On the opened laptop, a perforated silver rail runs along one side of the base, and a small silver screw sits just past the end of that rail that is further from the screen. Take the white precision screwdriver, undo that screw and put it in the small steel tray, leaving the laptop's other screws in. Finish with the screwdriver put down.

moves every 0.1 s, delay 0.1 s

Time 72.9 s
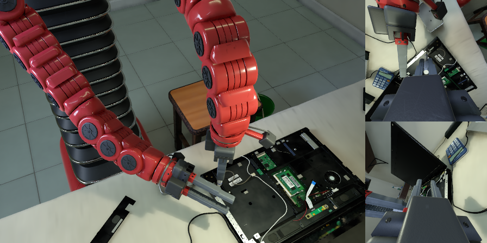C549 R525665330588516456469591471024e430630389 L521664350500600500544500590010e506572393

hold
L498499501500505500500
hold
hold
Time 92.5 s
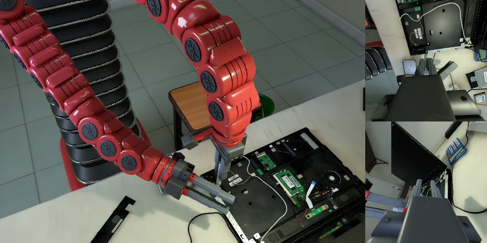C549 R525665330588516456469591471024e431629389 L521664350500600500511500401010e496568385

L500498501499578500500
L499499502500578501500
L500499502500578501500
L500498501500579500500
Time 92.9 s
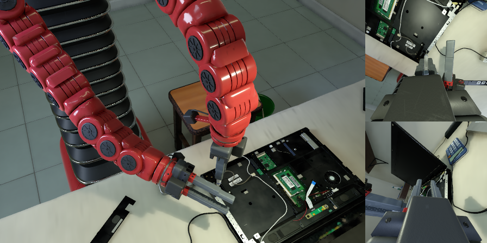C549 R525665330588516456469591471024e431629389 L521664350500600500442500419010e500565385

L499498501500579500500
L499498501500579500500
L499498501500578500500
L499498501500578500500
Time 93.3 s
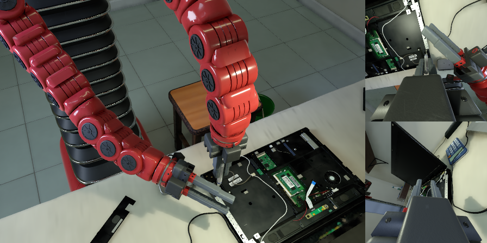C549 R525665330588516456469591471024e431629389 L521663350500600501401500489010e502564385

L499498501500579500500
L499498500500579501500
L500498500499579501500
L499499501499578501500
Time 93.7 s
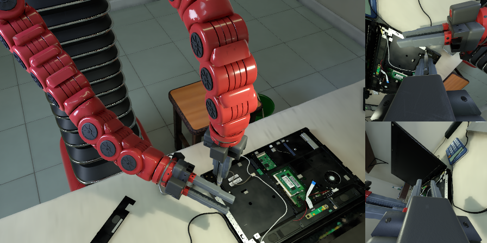C549 R525665330588516456469591471024e431629389 L521663350501600501425500566010e503564387

L498499501499578500500
L498499501500579500500
L498499500500579500500
L498500500499575501500
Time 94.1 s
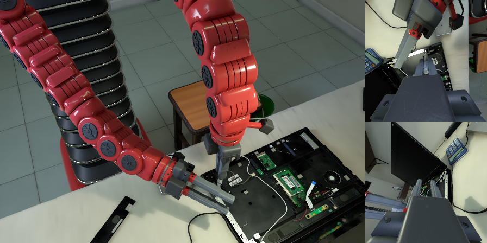C549 R525665330588516456469591471024e431629389 L521663350501600500499500600010e505567390

L498501501499555501500
L499499500499533501500
hold
hold
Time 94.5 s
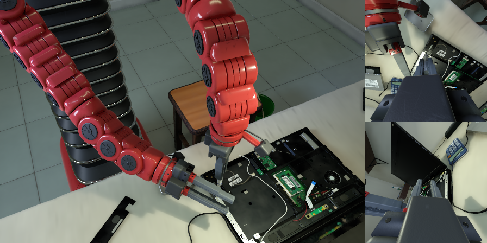C549 R525665330588516456469591471024e431629389 L521664350500600499553500585010e507571393

hold
hold
L499499502500496500500
L499500501500478500500
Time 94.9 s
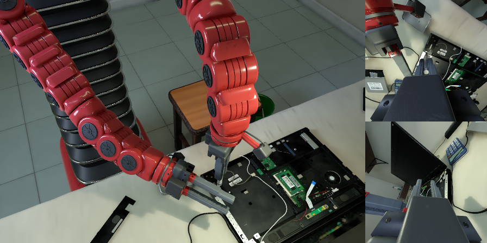C549 R525665330588516456469591471024e431629389 L521664350500600499555501584010e507572393

L499502501500457500500
L499504500500440499500
L500505500500432499500
L500506500500429500500
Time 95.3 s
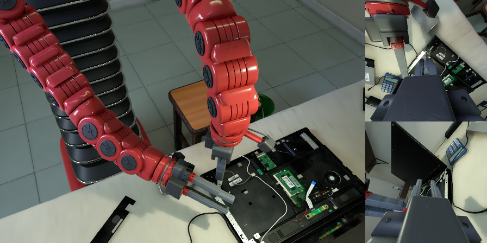C549 R525665331588516456469591471024e431629389 L521664350500600499515501599010e506569390

L500506501500427500500
L501505501501427500500
L500504501501426499500
L500504501501427499500
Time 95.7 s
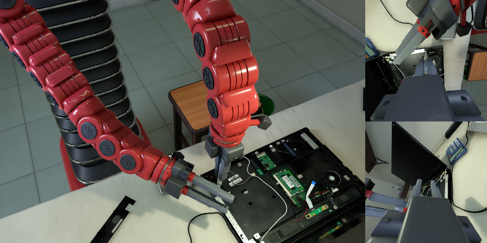C549 R525665331588516456469591471024e431629389 L521664350500600500443500582010e505567387

L500504502501427499500
L500503502501427499500
L500503502500426499500
L500503503501426499500
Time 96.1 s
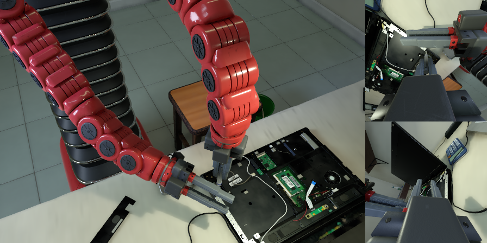C549 R525665330588516456469591471024e431629389 L521664350500600500402500519010e503565385

L500503503501426500500
L500503503501426500500
L500503503501427500500
L500503503501427500500
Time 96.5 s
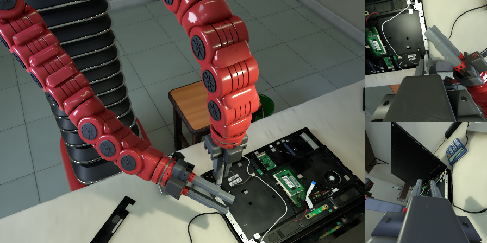C549 R525665330588516456469591471024e431629389 L521664350499600499423499436010e501565385

L500504503501427500500
L499504503501426500500
L499503503501426500500
L500503503501426500500
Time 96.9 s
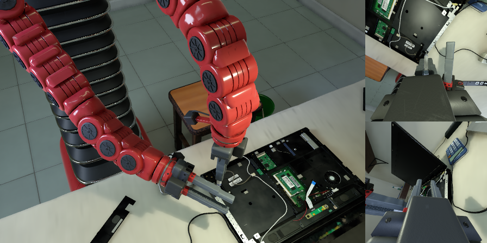C549 R525665330588516456469591471024e431629389 L521664350499600499490499401010e498568385

L500503503501427500500
L500503503501427500500
L500503502501427500500
L500503502500426499500
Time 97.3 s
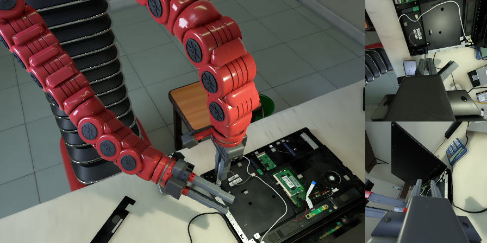C549 R525665330588516456469591471024e431629389 L521664350499600500554500416010e494573386

L500503502500426499500
L501502502500426499500
L501502502500430500500
L501502502500448500500
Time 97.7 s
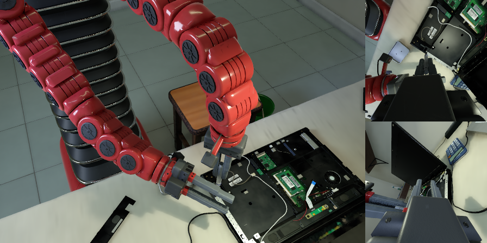C549 R525665330588516456469591471024e431629389 L521664350499600499598500478010e493575387

hold
hold
hold
hold
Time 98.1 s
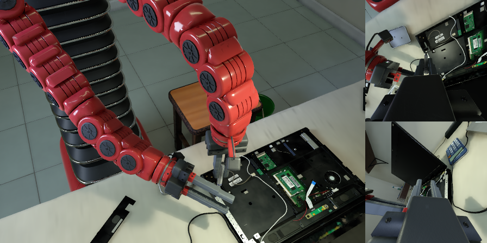C549 R525665330588516456469591471024e431629389 L521664350499600499599501514010e492576387

hold
L500499502
L500496502500504499500
L500496502500523499500
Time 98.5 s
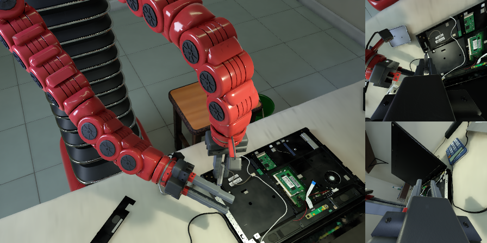C549 R525665330588516456469591471024e431629389 L521664350499600499599501514010e492576387

L499496502500546499500
L499496502501564500500
L499497502501573500500
L499498502500576500500
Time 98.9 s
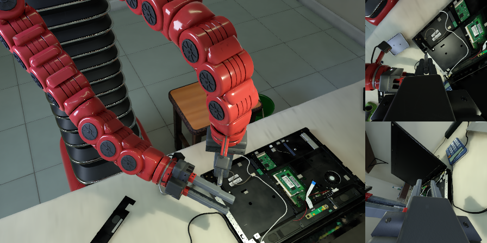C549 R525665330588516456469591471024e431629389 L521663350500600499595500469010e493574387

L499499501500578500500e509489497
L499498501500579500500
L500496500499579500500
L499497502500579500500
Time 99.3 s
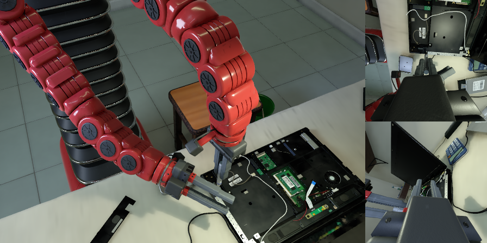C549 R525665330588516456469591471024e430630389 L521664350500600500532500405010e495569385

L500497501500578500500
L500497501500578500500
L499499502500578500500
L500498501500579500500
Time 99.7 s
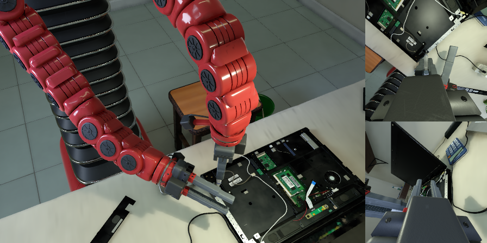C549 R525665330588516456469591471024e430630389 L521663350500600500461500408010e499565385

L499498501500579500500
L499498502500579500500
L499498501500578500500
L500498500500578500500
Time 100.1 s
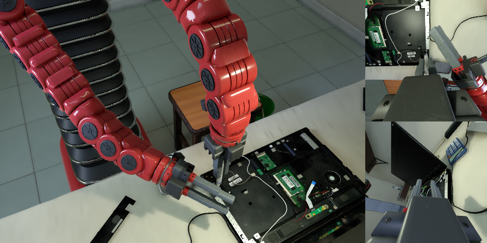C549 R525665330588516456469591471024e430630389 L521663351500600500405500468010e501563385

L499499500500578500500
L500499500500579500500
L499499501500579500500
L499499500500579500500
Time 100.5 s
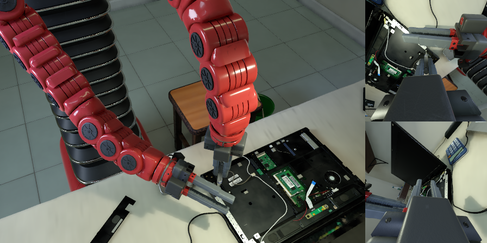C549 R525665330588516456469591471024e430630389 L521663350501600500412501548010e503563386

L499499501500578501500
L499499500500578501500
L499499501500578501500
L498499501499579500500
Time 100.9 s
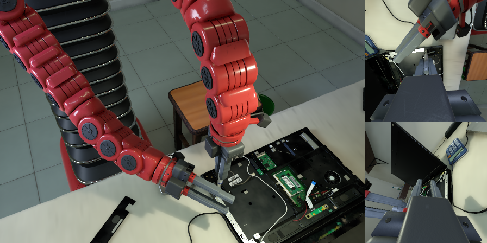C549 R525665330588516456469591471024e430630389 L521663350501600501487500599010e505566388

L498500500499575500500
L497501501499556501500
L498500501
hold
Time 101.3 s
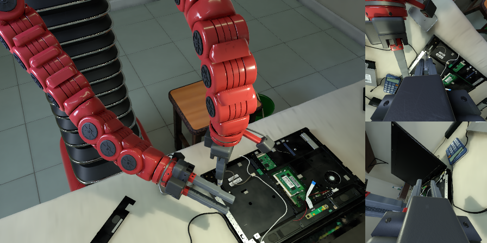C549 R525665330588516456469591471024e430630389 L521664350501600500548500588010e506570392

L499498501500505500500
hold
hold
L498499500500496500500
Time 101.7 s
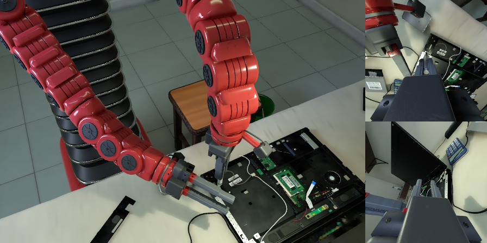C549 R525665330588516456469591471024e430630389 L521664350500600499554500584010e507570392

L499501500500478500500
L499503500500457500500
L500504500500440500500
L499505501500432500500
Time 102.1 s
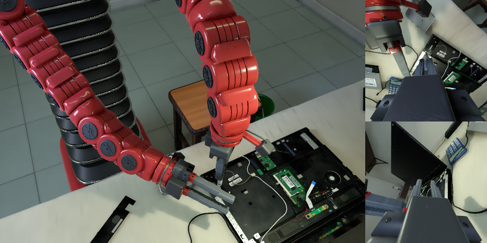C549 R525665331588516456469591471024e430630389 L521664350500600499532501595010e506569391

L500504501500429500500
L500504501501427500500
L500503501501427500500
L499504501501426499500
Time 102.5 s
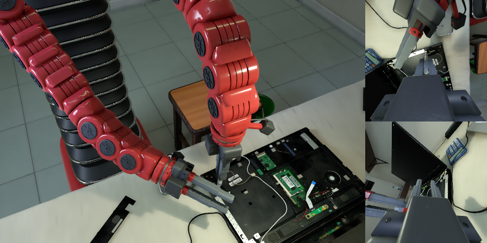C549 R525665331588516456469591471024e431630389 L521664350499600500459500591010e505567388

L499504501501427499500
L499503501501427499500
L500503502500427499500
L500503502500426499500
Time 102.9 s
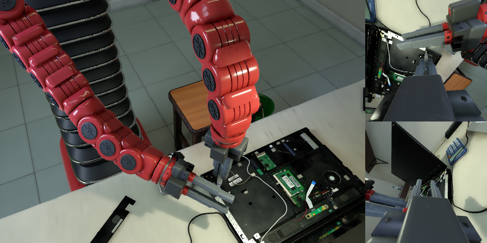C549 R525665331588516456469591471024e431630389 L521664350500600500404500527010e503565386

L500503502500426500500
L500504502501426500500
L500504503501426500500
L499503503501427499500
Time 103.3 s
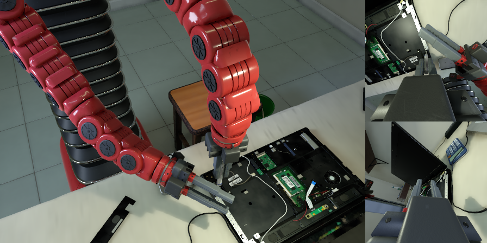C549 R525665330588516456469591471024e430630389 L521664350499600500408499460010e501566385

L499503503500427499500
L499503503501427500500
L499503503501426500500
L500504503501426500500
